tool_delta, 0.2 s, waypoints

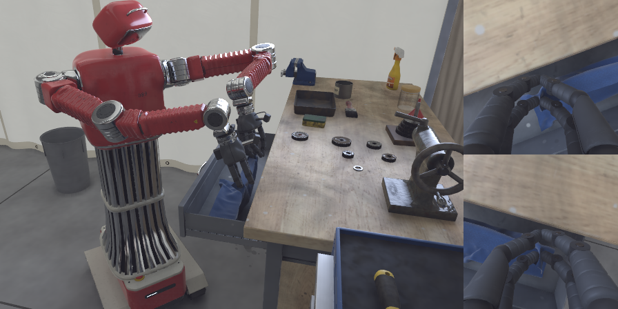R 48 577 964, 36 93 3, 7 0 -100, 0, tips 18 -4 147, 18 6 148, -18 6 148, -18 -10 148. L 96 578 1160, 27 94 -19, -58 0 -81, 0, tips 18 4 148, 18 -6 149, -18 -8 147, -18 6 147. Camera 744, 0 45 89, 100 -1 0

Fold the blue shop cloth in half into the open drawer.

R485499533499496500500t500517491i500475486m500476487r500525488 L485501533500495501501t500482490i500528484m500524487r500476486
